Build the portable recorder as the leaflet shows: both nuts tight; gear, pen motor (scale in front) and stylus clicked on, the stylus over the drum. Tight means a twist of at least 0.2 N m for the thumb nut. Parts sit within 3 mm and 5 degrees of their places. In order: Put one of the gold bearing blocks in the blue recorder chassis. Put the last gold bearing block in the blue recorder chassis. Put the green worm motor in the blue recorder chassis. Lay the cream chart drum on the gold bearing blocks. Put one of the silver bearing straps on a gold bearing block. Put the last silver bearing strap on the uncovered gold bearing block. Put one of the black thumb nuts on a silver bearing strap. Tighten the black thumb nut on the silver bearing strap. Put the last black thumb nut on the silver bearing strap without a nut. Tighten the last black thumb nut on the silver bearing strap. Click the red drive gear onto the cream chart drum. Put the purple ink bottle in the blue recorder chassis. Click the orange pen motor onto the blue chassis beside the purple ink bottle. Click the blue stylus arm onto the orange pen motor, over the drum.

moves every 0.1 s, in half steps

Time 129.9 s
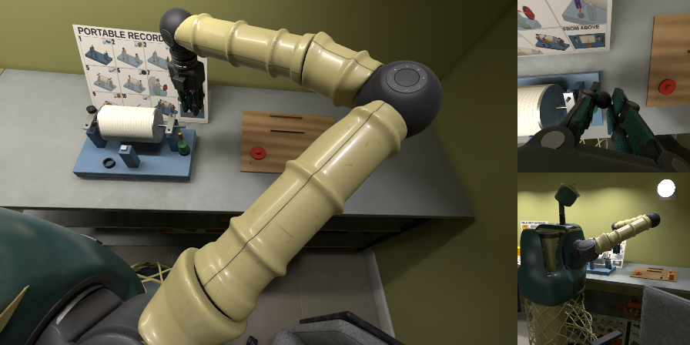C559 R461640389501600501596499472023e559560319

R415492487500442502500
R425500490498450502500
R445508492498464502500e470510533
R464510494500478500500e484512520
R484508496502490500500
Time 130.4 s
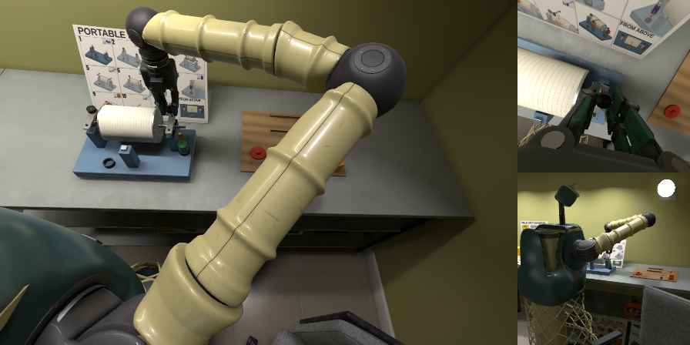C559 R446641387501600500600499507023e549560329

R494504497500496500500
R498502500
hold
hold
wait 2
R500502500
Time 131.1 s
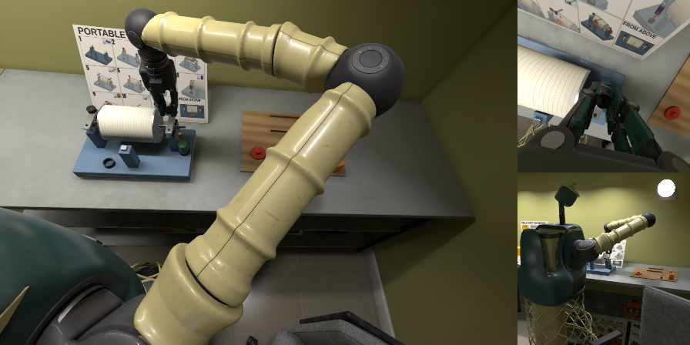C559 R446641387500600500600500508023e549561329

R500506502
R500508502
R500508500502500502500
R500508500
R500508500
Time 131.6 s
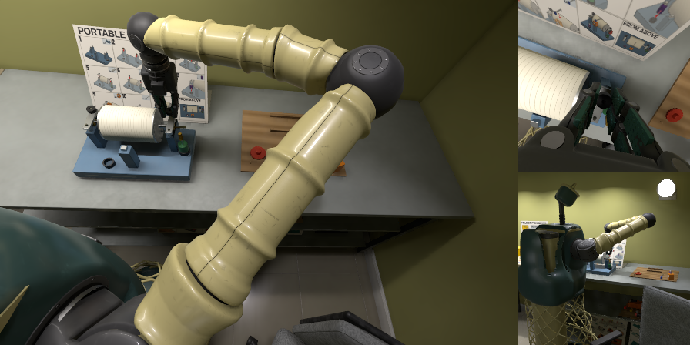C559 R446644387499600501600501508023e549562329

R500508500
R500508500
R500508500
R500508498
R498506500
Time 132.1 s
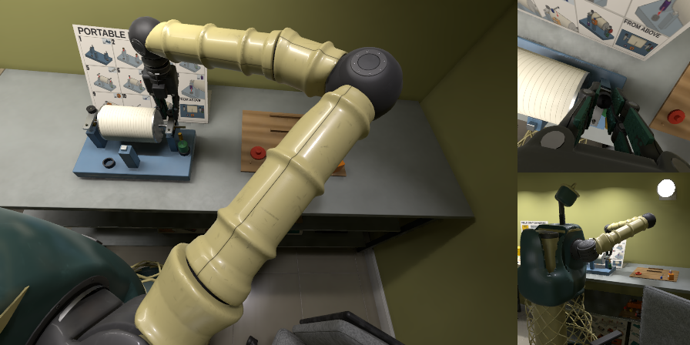C559 R446646387499600501600501508023e549563330

hold
hold
R500502500500544500500e496492500
R500502500500590500500
R500502500500606500500e486470496
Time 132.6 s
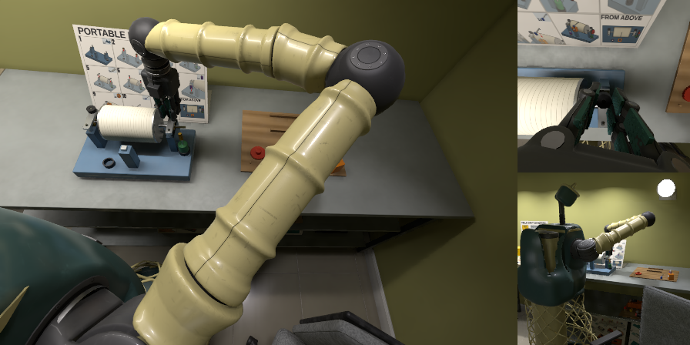C559 R446646387500600501594500466023e548560329

R500502500498606500500e488474497
R500502500498608500500
R498502500500606500500e485466494
R498502500500606498500
R498502500500606500500e481466494
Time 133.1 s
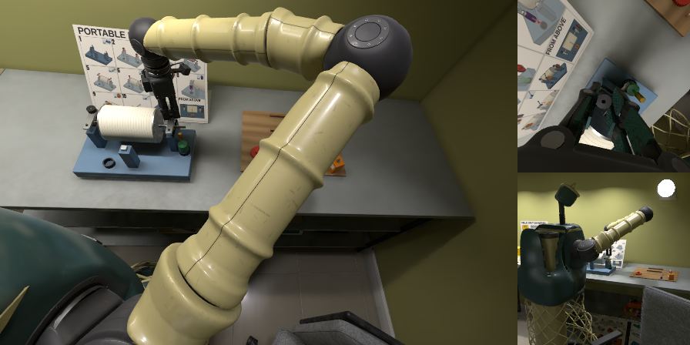C559 R446646387500600500523500403023e544551328

R498502500500606500500
R500502500500606500500e477462493
R498502500500608500500e474462495
R498502500500608500500
R498502500500608500500e469458493
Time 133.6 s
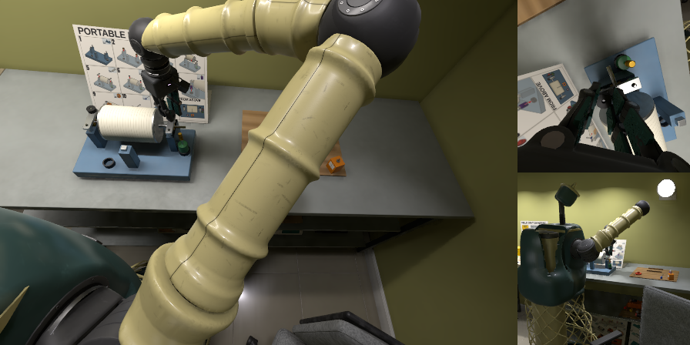C559 R446646387500600500430500428023e538540326

R498502500498608500500
R498502500498610500500e461454492
R498502500500612500500e457454491
R498502502500612500500
R500502502498610500500e447450488
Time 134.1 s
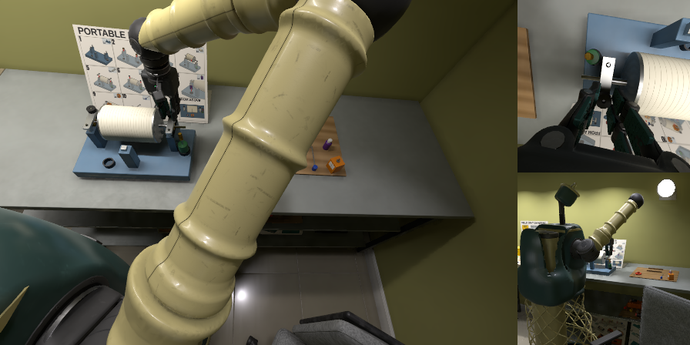C559 R446646387500600500401500514023e527527323

R500502502500610500500e443450488
R500502502500612500500e439450485
R500502500500612500500
R500502500500612498500e423448484
R500504500500612498500
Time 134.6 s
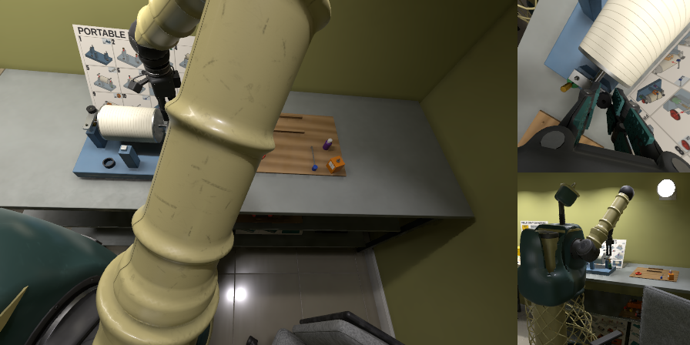C559 R446646387499600500472500596023e510513318

R500502500500610500500e413454483
R500502500500590498500
R500502500500548498500
Re490498501
hold
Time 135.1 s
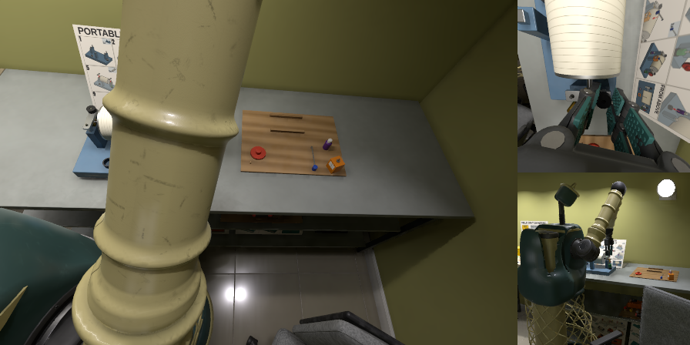C559 R446646387499600500524500597023e496506315

R502502500
hold
R498500500500500500500
hold
hold
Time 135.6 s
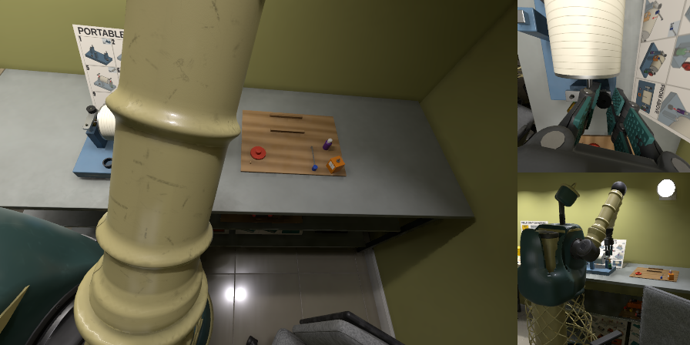C559 R446646387499600500525500597023e496506315

hold
R500500500500450500514
R500502500500402500510e576540518
R502502500500384500500e592552522
R502502500500386500500e584554521
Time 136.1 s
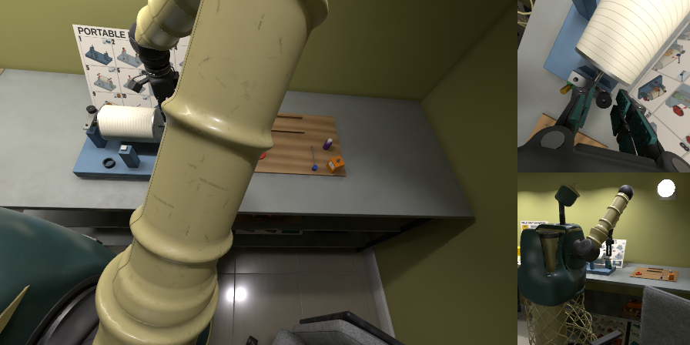C559 R446646387499600500458500591037e509512318

R498498500500384498500e576556518
R496498500500386498500
R498500500500386500500e565556517
R500500500500386500500
R500502500500386500500e557558514
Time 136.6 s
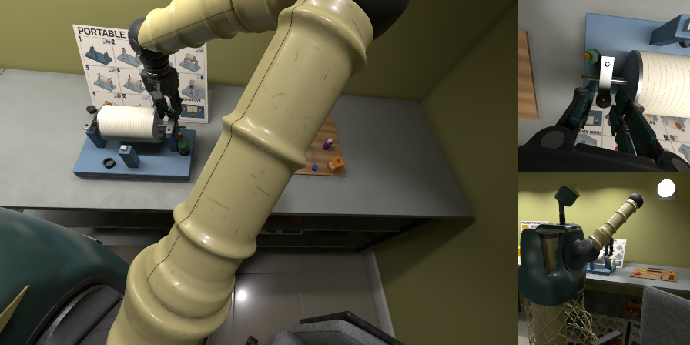C559 R446646387500600501400500506033e527527323

R498500500500390500500
R500500500500392500500e543552513
R500500500500392500500
R500502500500390500500e535550512
R498500500500392500500e531550511
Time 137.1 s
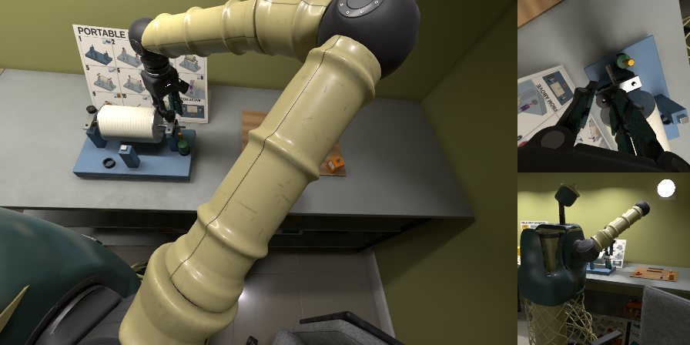C559 R446646387500600500443500418033e538540326

R498500500500392500500
R498500500500394500500e523542509
R498500498500394500500
R500500500500396500500e521540508
R500500500500396500500
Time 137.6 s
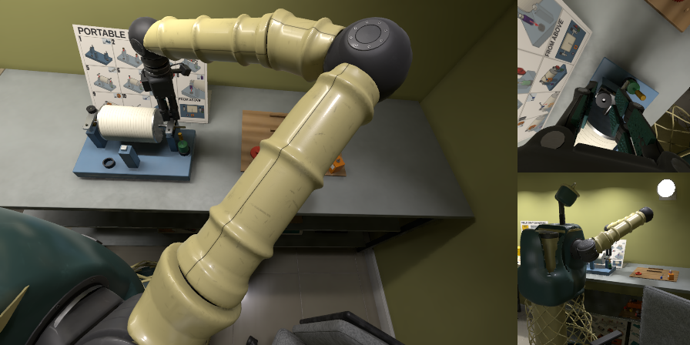C559 R446646387500600500538500407033e544552328

R498502500500396500500e517538508
R498502500500396500500
R500502500500396500500e513536507
R500498500500396500500
R500500500500396500500e511532505
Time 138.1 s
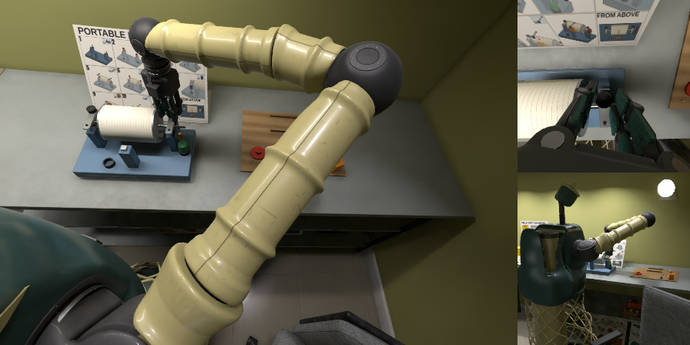C559 R446646387500600500598500479033e548560330

R498500500502396500500
R498502500500394500500e511532505
R500498500500396500500
R500502500500420500500e510524503
R500500500500460500500
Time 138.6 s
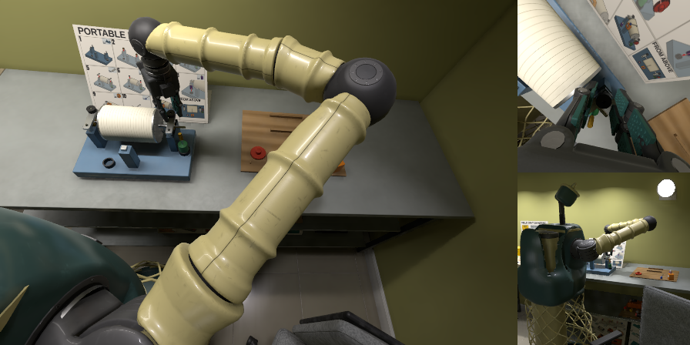C559 R446646387500600500580500560033e551568331

hold
hold
hold
R498498498500544500467
R500500498500588500500e494478495
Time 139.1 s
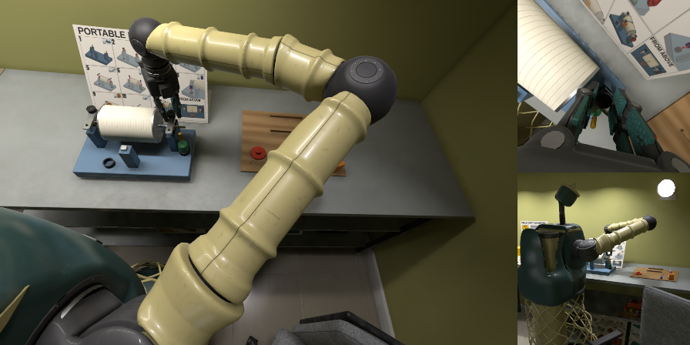C559 R446646387500600500591500542023e550567331

R500500500500602498500
R498500500500604500500e490476497
R498500500500604500500
R498500500500606500500e489470495
R498500500500606500500
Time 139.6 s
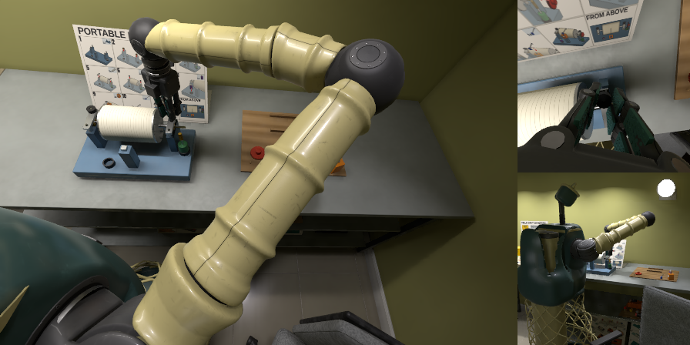C559 R446646387500600500585500448022e548559330

R498500500498604500500e486470496
R498500500498604500500e486472496
R498500500500604500500
R498500500500604500500e483466494
R498500500498604500500
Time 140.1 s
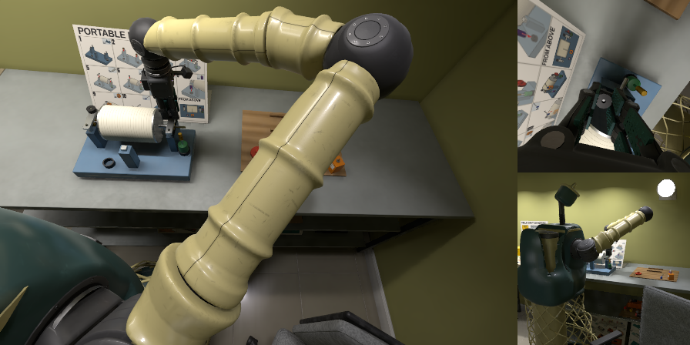C559 R446646387500600500505500400022e544550328

R498500500498606500500e479464494
R498500500498606500500e477462493
R498500500498608500500e475460491
R498500500498610500500e469456493
R498500500498610500500e467456490
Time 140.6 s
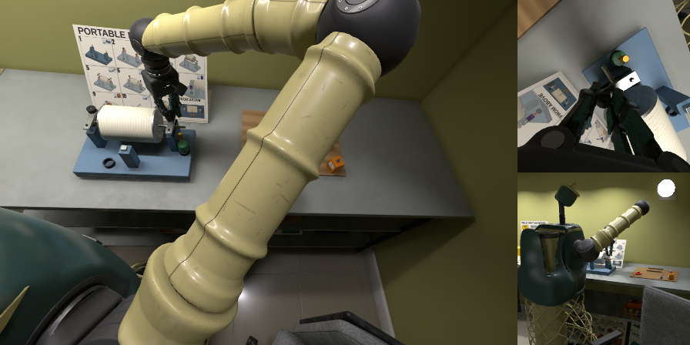C559 R446646387499600500418499442022e537539325

R498500500498610500500e465454490
R498500500498610500500e461454490
R498500500498610500500
R498500500498612500500e449448488
R498500500498614500500e447450488
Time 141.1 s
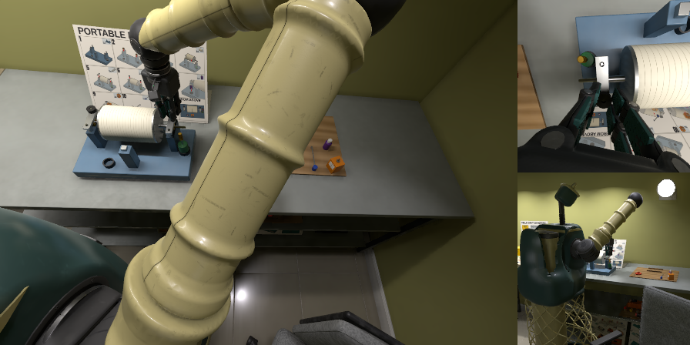C559 R446646387499600500409499542022e525525322

R498500500500616500500e439446485
R498500500500616500500
R498500500498614500500e423446484
R498500500498614498500e419450483
R498500500498614498500
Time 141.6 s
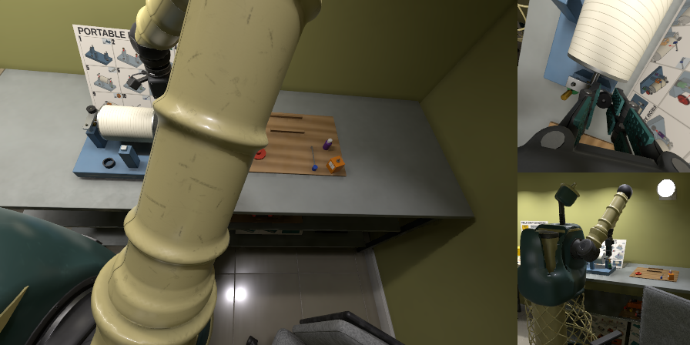C559 R446646387499600500495500600022e507511318

R498500500498588498500e429466486
R498500500500542498500
hold
R498500500500500500500
hold
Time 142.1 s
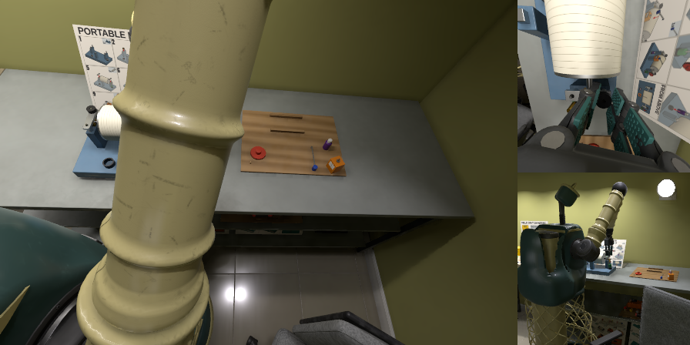C559 R446646387500600500524500597022e497506316

R498500500500474500515
R498500500500428500511e555528514
R498500500500396500500e580544519
R500500500500384500500e586554519
R500500500500384500500e580556519
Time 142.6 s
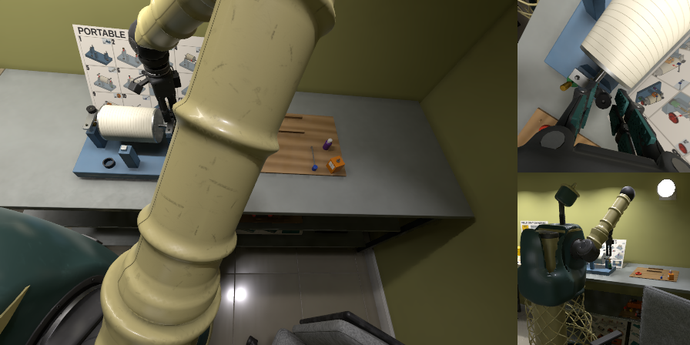C559 R446646387500600500459500591033e511514319

R500500500500384500500e574556518
R500500500500386500500e567556517
R500500502500386500500e561558517
R500500502500388500500
R498500500500388500500e549554515
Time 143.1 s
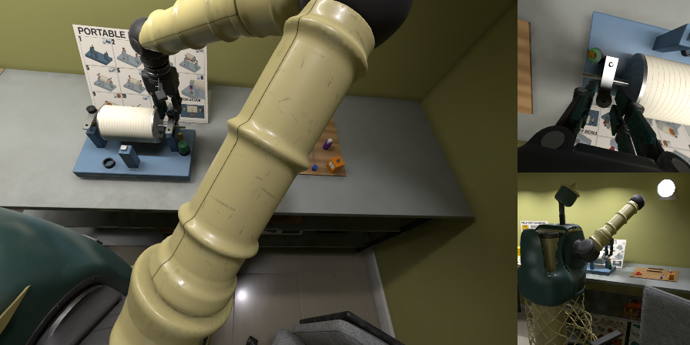C559 R446646387500600500400500496033e529529323

R498500500500390500500
R500502500500390500500e541550512
R500502500500392500500
R498500500500392500500e533548510
R498498500500392500500
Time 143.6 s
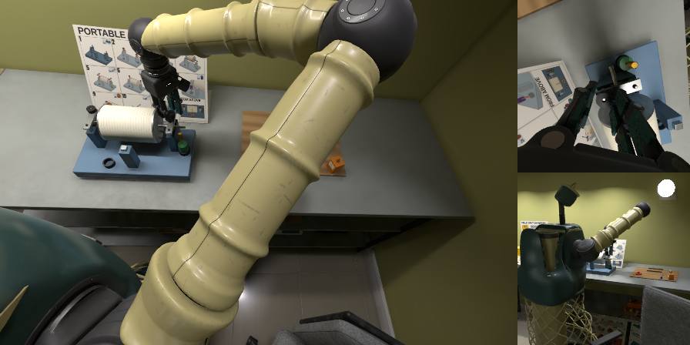C559 R446646387500600500443500418033e539542327

R500500500500394500500e527544507
R498502498500396500500
R498502500500396500500e521540508
R498500500500396500500
R500500500500396500500e519538506
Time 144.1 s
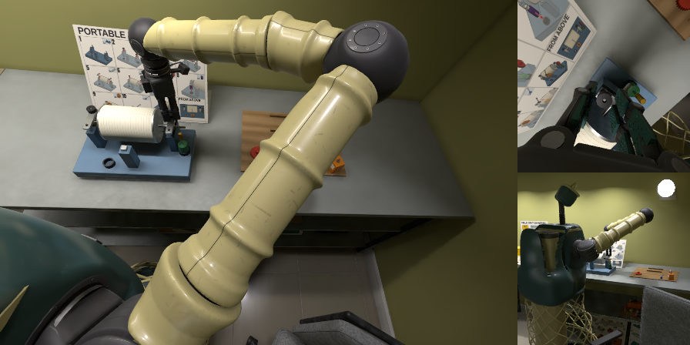C559 R446646387500600500546500411033e545553329

R500500500500396500500
R500500500500396500500e515536506
R500500500500394500500
R500502498500396500500e511532505
R498500500500398500500e511534507
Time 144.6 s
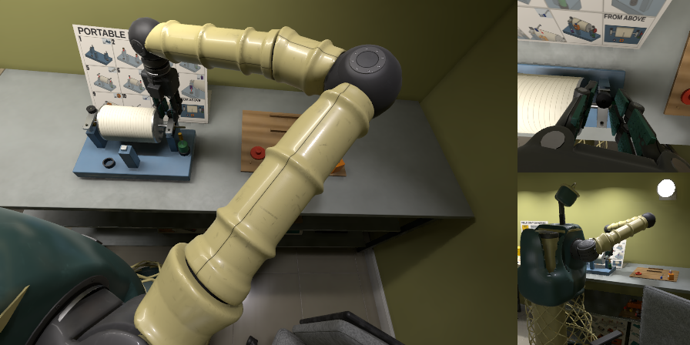C559 R446646387500600500599500489033e549562330

R498500500500398500500
R500500500500396500500e508526505
R500500500500402500500
R500500500500438500500e504516502
hold
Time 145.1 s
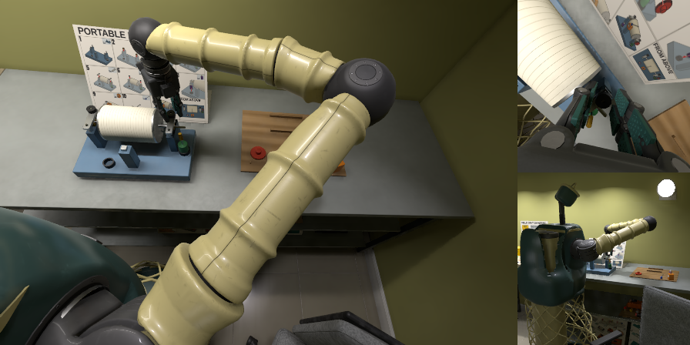C559 R446646387500600500580500560033e550568331

R498500500
R498498500500500500500
hold
R500500500500508500467
R500500500500544500500e496492500
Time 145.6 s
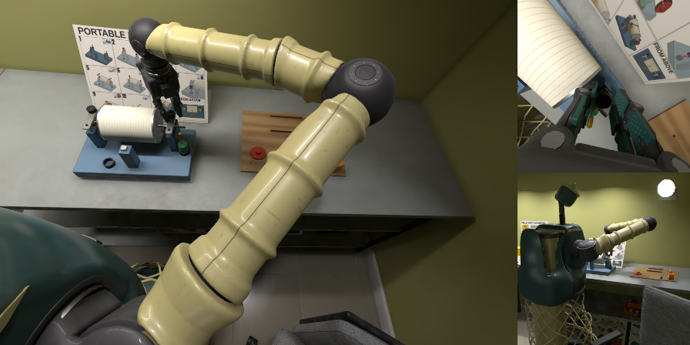C559 R446646387500600500583500555025e550568331

R498500500500582500500
R498500500500600500500e494476495
R498500500500604500500
R498500500500606500500e490472495
R498500498500606500500e490474495
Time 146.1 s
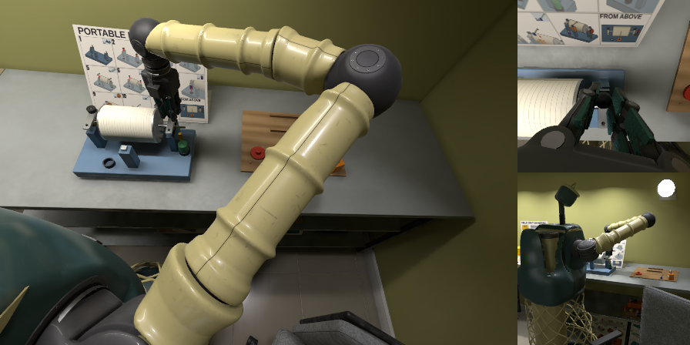C559 R446646387500600500594500465023e548562330

R498500500500604500500
R496500500500604500500e486468496
R496500500500604500500
R496500500500604500500e485468494
R496500500500604500500
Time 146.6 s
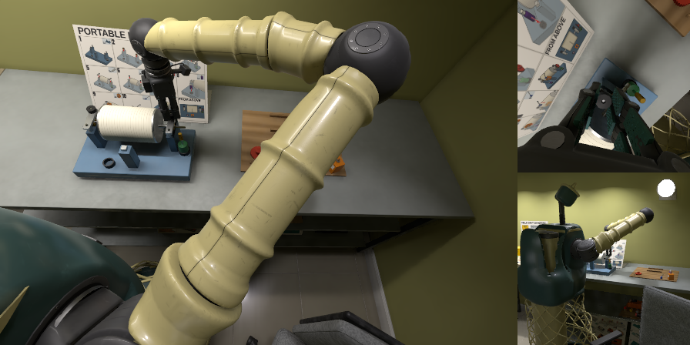C559 R446646387500600500524500403023e545553328

R496500500500604500500e481466494
R496500500500606500500
R496500502500608500500e477462493
R496500502500608500500
R496500502500608500500e473458493
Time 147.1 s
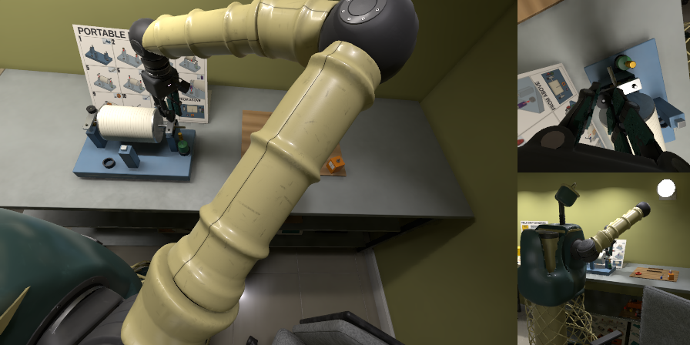C559 R446647387500600500431500427023e539542326

R496500502500610500500
R498500502500610500500e465454492
R498500502500608500500e463456492
R498500502500610500500e455452489
R498500502500612500500e449448488
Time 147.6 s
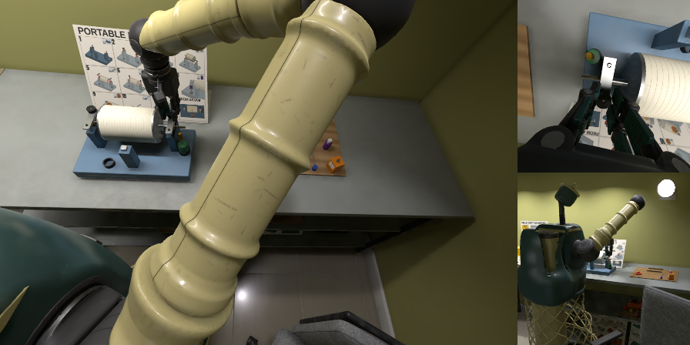C559 R446647387500600500402500522023e529530324

R498500502500616500500e443446488
R498500502500616498500e437444485
R498500502500614498500
R498502502500614498500e423446484
R498502502500616498500
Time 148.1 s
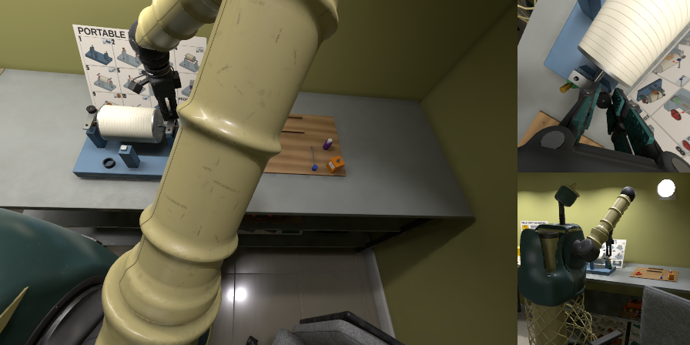C559 R446647387500600500473500596023e513515319

R500502500500614500500e415450483
R500500500500590500500
R500500500500542498500
hold
hold
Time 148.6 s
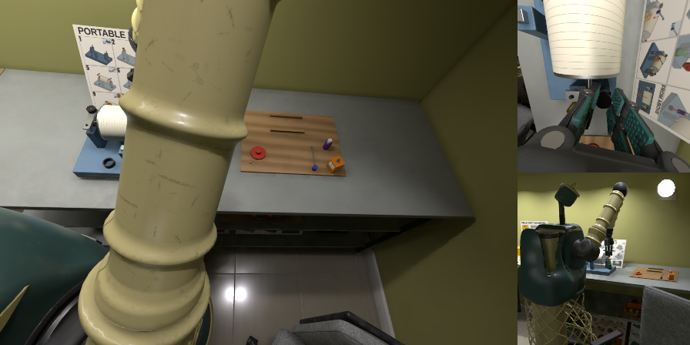C559 R446647387500600500524500597023e499507316

R500500500500452500515e541522511
R498500500500404500510e578544519
R500500500500386500500
R500502500500386500500e578554521
R498500500500384500500e576560520
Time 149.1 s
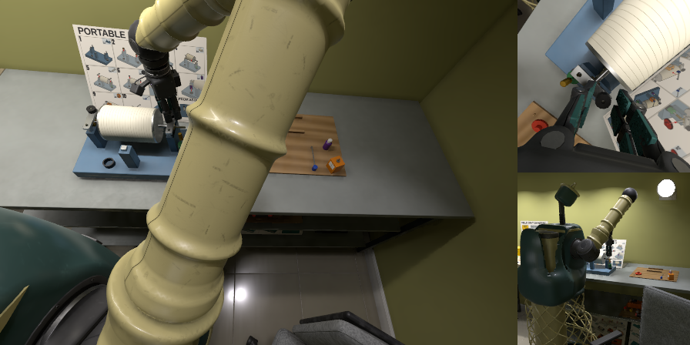C559 R446647387500600500440500580038e515517320

R500500500500386500500e569558518
R500500500500386500500e561558517
R498500500500386500500e555556516
R498500500500388500500e547554513
R500500500500390500500e543552513
